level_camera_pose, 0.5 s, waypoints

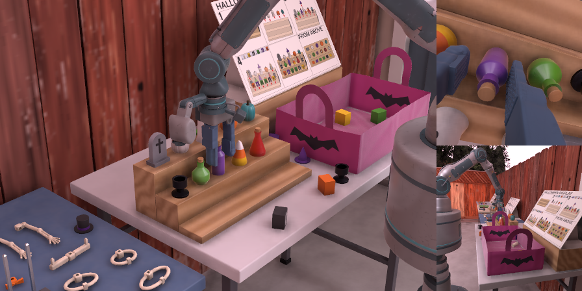R -17 741 1459, 0 100 0, -67 0 -74, 46. Base. Camera 861, 0 43 90, 100 1 0
R496685615500600500433500426046 B500500500

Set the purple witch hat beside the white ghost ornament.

R499659617502600503440503420046
